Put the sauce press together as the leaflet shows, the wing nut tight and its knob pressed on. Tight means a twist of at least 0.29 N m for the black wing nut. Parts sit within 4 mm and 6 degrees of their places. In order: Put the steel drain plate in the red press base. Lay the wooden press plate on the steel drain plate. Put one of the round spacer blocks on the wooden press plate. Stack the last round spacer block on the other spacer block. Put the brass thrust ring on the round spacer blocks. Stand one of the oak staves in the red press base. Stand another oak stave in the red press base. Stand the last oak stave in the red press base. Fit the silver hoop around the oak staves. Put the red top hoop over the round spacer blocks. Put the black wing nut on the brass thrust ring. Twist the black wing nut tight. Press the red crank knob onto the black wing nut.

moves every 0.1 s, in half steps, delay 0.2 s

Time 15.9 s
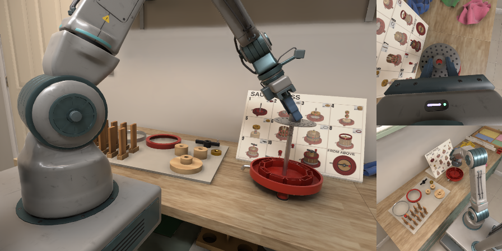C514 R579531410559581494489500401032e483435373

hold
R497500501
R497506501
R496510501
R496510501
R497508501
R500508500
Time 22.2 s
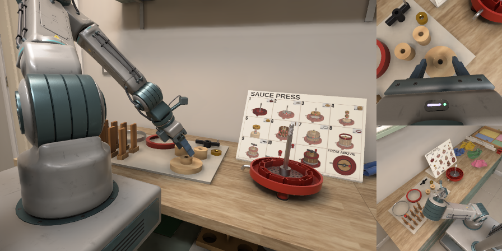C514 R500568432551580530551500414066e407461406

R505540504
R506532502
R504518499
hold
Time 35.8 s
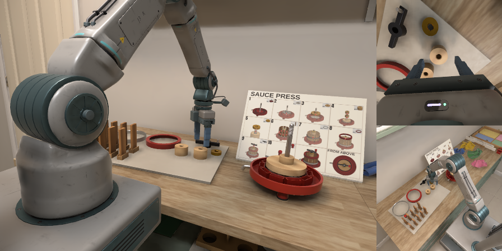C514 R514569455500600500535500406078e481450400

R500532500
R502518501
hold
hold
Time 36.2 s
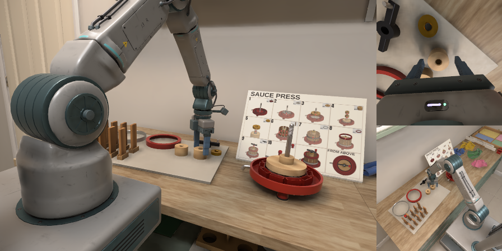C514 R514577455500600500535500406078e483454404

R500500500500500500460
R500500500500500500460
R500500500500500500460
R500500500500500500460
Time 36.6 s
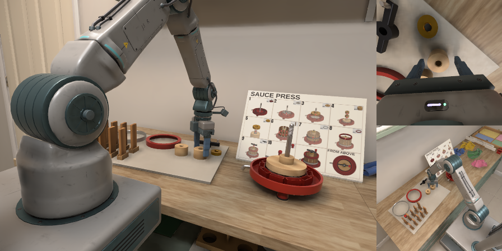C514 R515578455500600500535500406062e483455404

R500500500500500500490
R500500500500500500490
R500500500500500500490
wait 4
R501476498500502500500
R506448496500504500500
R518424485500508500500
R534414474500512500500
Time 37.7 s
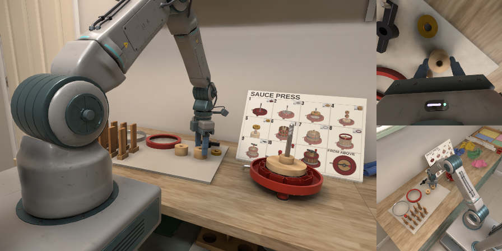C514 R515576455500600500535500406053e483454403

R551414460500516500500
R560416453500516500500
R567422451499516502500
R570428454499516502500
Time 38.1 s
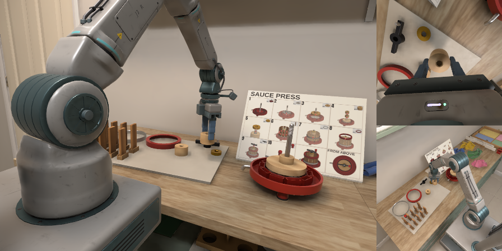C514 R521559450501600500527500404053e481445394

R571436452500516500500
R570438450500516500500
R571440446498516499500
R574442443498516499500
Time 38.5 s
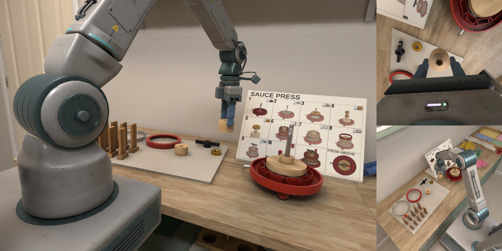C514 R536543439500600500515500401054e483440385

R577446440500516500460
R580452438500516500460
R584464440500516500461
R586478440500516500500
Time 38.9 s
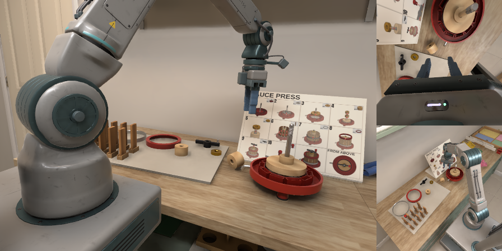C514 R552531427500600500503500400039e486439379

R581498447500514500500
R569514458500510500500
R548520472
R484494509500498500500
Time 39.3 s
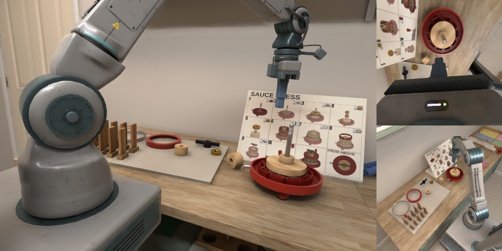C514 R570525414500600500492500400000e495442376

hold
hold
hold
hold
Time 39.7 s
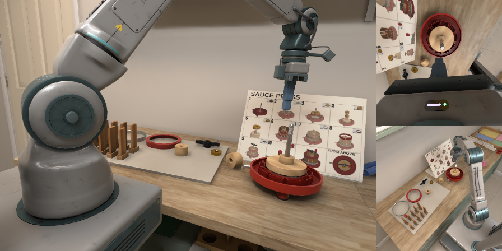C514 R571526414499600500491500400000e496443376

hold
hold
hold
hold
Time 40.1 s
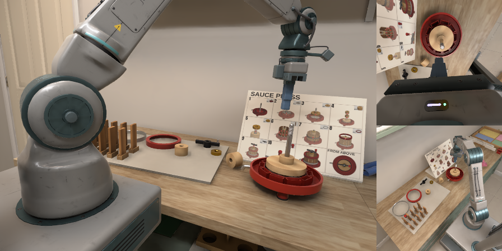C514 R571526414499600500491500400000e496443377

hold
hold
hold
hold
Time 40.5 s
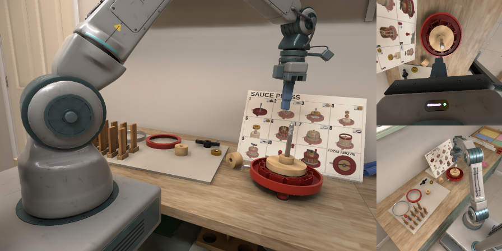C514 R572526414499600500491500400000e496443377

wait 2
R491512514500500500520
R482526530501498498529
R471542547500496494500
R466554558499492489517
R464564562498486482500
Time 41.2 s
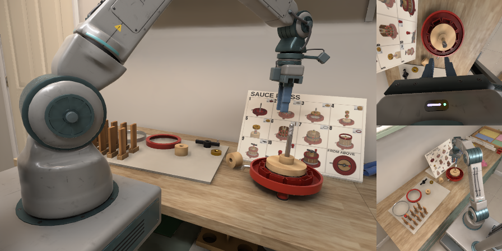C514 R570529417500600500491500400029e495443378

R465566560499482477514
R462562550501480471500
R461556542502480469511
R459548533504478470500
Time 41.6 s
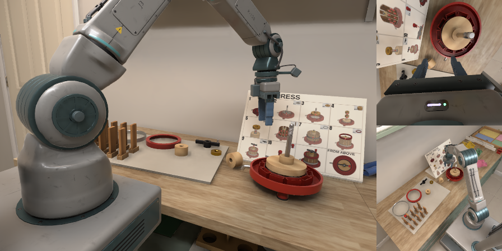C514 R562542429512599500501500400060e490444385

R464544526503478472507
R466540518506478470500
R468540513506478470500
R468536508508480471500
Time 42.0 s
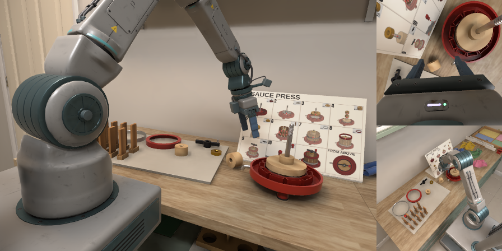C514 R554553437533594506517500401078e481443391

R471536505510480472500
R472532503509478473500
R474528502511478474500
R478526503513480475500
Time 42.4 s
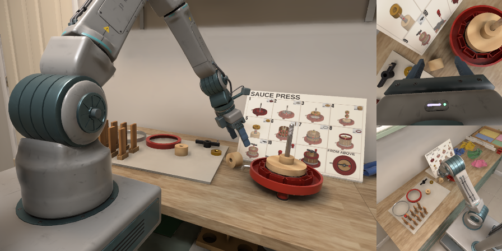C514 R547561439551584517532500405078e468445400

R484528503512482477500
R489530502508488484500
R492532499
R496522499
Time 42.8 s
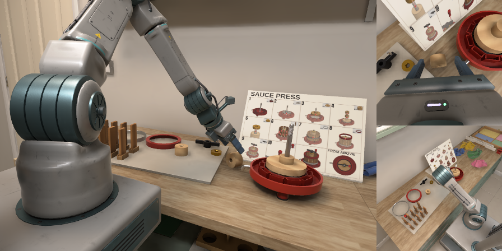C514 R542567440561572533546501411078e454455414

R500510500
R500502500
hold
hold
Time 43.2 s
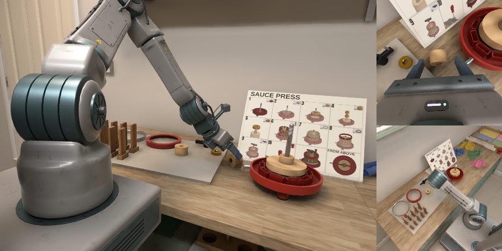C514 R541572440563570535548500412078e452460418

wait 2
R505512504501498498500e497520516
R509524510501496496500
R513530511
R516528510501498498500
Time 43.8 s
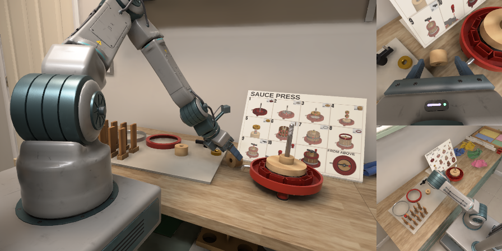C514 R542574440563569536549500413078e452462419

R516524510
R511522510
R506512506
hold
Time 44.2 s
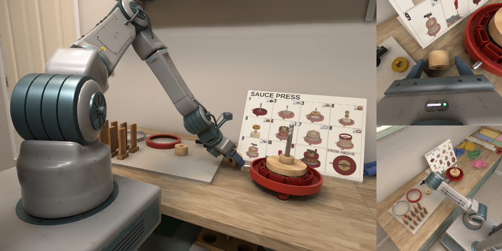C514 R545579442563568537550500413078e454469424

hold
R501500498500500500460
R500500500500500500460
R500500500500500500460
R500500500500500500490
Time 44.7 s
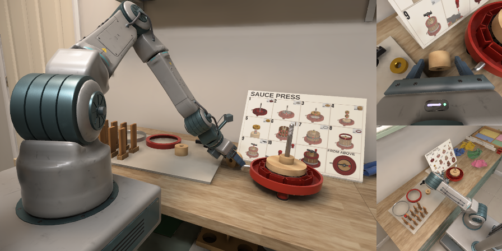C514 R546580443563568537550500413075e455471425

R500500500500500500490
R500500500500500500490
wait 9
R500476500
R503452499499502502500
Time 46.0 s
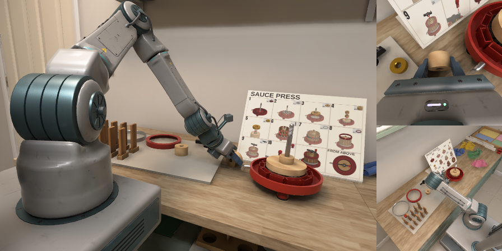C514 R546580443564568537550500413053e455471425

R502444494495508509500
R501450492492514518500
R503454492490520524500
R506454487487522525500
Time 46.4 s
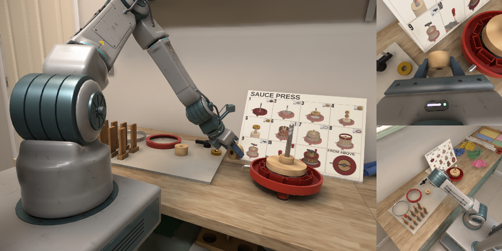C514 R546571442562572533547500412053e455462419

R507458485489522528500
R505460485490522528500
R508460484491522527500
R510458484493522527500
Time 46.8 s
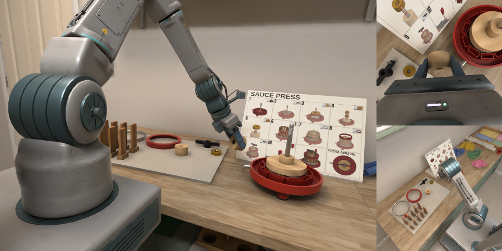C514 R547562440551585517531500405053e466447403

R511458485494522530500
R512460483494522530500
R513460481497522528500
R512460483499522529500
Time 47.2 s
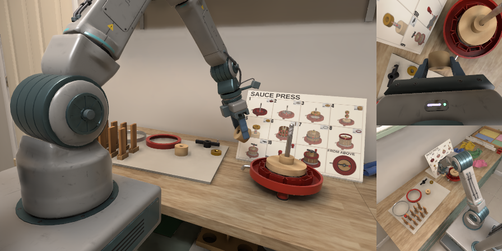C514 R549553436534594505515500401053e477441390

R513460481499522529500
R513460481499522529500
R512460483501522530500
R514462484503522528500
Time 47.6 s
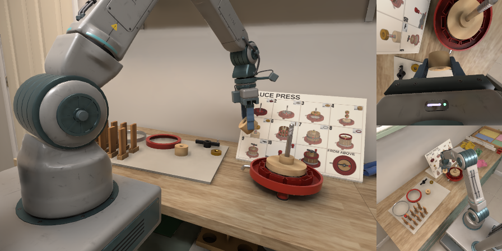C514 R552544432513599500499500400053e484441385

R518462483505522529500
R520462484505522529500
R521464482505522529500
R522466480508522528500
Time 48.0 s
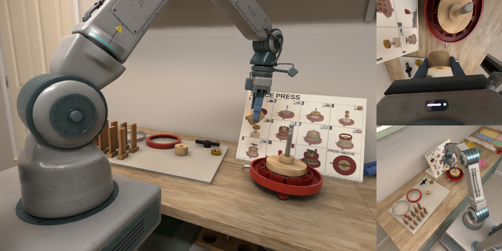C514 R555536428492600502482500402053e491443382

R523468474508522528500
R527472471509522528500
R528476474510522527500
R529480476513522525500
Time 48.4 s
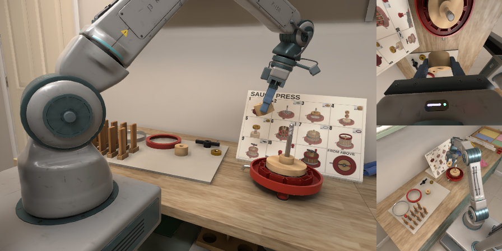C514 R560528424472595510466500406053e500447379

R529488476513522525500
R532498475513522525500
R532508475514522526500
R530514474517522525500
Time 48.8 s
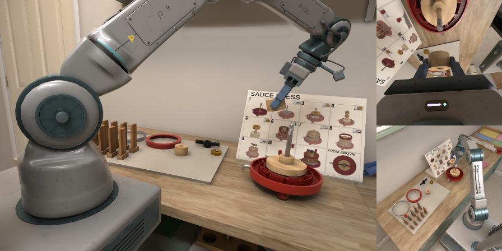C514 R566525418457587524451500413053e510453374

R527518475514518520500
R526522479511516516500
R522524486508510509500
R516520491
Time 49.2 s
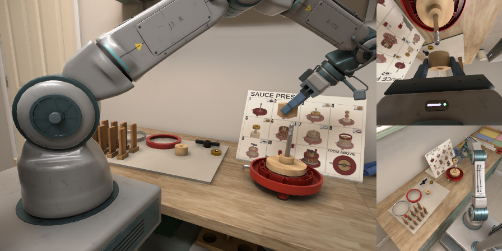C514 R573528413448576540439500421053e520461368

R508510494
R503504499
hold
hold
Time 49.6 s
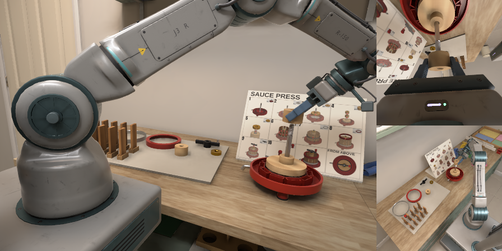C514 R576531411447573543436500423053e524465366

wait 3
R500500500
R500504500
R499508502
R499510502
R500508500
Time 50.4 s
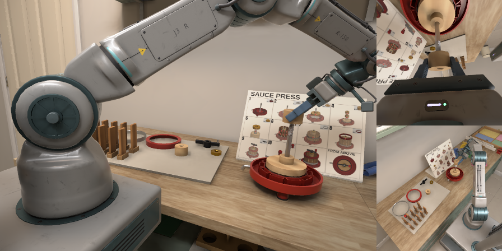C514 R576532411448574543437500423053e524466366

R501508498
R501510498
R501510498
R500510500
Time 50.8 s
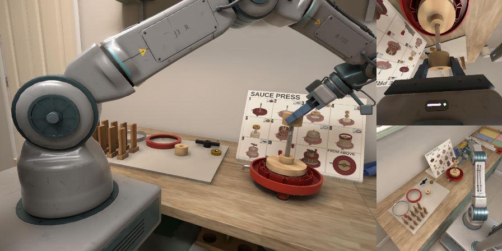C514 R576534411447573543437500423053e524466366

R500508500
R500506500
hold
hold
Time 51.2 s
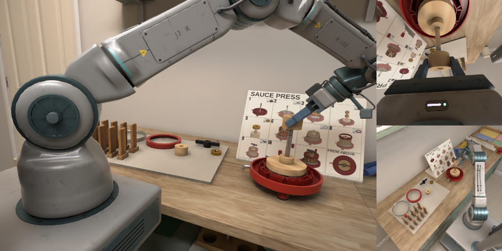C514 R576536411448573543437500423053e525467366

hold
R500522500
R498546499
R497564501
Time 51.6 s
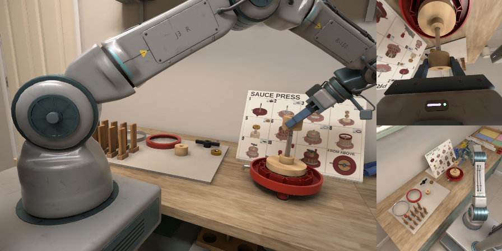C514 R576537411448574543437500423053e525467366

R497568501
R499564502
R500554500
R501540498
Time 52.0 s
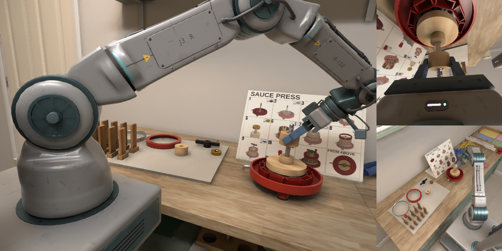C514 R576550411447573543436500423053e527472367

R499526497
R499512497
hold
hold
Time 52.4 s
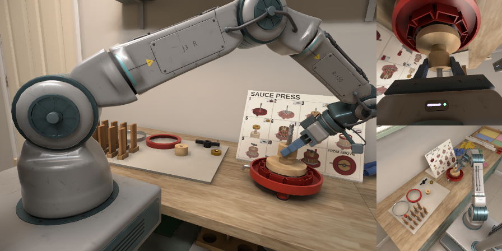C514 R576558411448573543436500423053e530476367

R500500500500500500515
R500500500500500500514
hold
hold
R501496498
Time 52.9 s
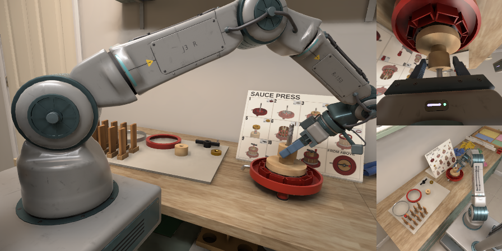C514 R576558411448573543436500423067e530476367

R506478494
R514460490
R514456490
R508462494
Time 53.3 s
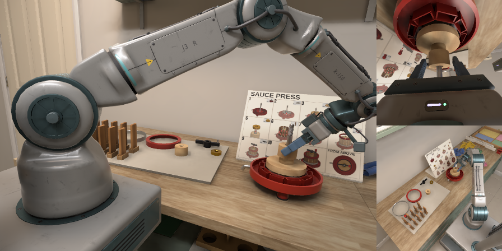C514 R577555410448573543436500423067e530475367

R487470506498494499500
R464476519495488496500
R445474532493480489500
R432472538491472484505
